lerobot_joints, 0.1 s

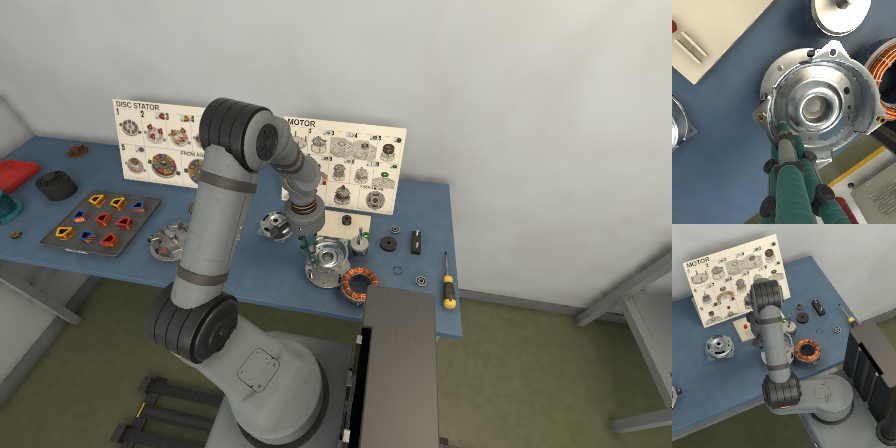R joints 22 81 38 112 -10 33 -21, 122 -404 85, -1 -1 -100, -100 -1 1, 10. Torso joints 855. Base. Camera -46 93 816, 12 -64 -76, -98 -18 0
{"j1.pos": 22.2, "j2.pos": 81.0, "j3.pos": 38.2, "j4.pos": 112.3, "j5.pos": -9.5, "j6.pos": 33.2, "j7.pos": -21.5, "grip.pos": 8, "t1.pos": 855.0, "forward.pos": 0.0, "left.pos": 0.0, "turn_left.pos": 0.0}

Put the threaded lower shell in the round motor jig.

{"j1.pos": 18.5, "j2.pos": 81.2, "j3.pos": 41.0, "j4.pos": 111.6, "j5.pos": -19.4, "j6.pos": 30.1, "j7.pos": -7.7, "grip.pos": 0, "t1.pos": 855.1, "forward.pos": 0.0, "left.pos": 0.0, "turn_left.pos": 0.0}
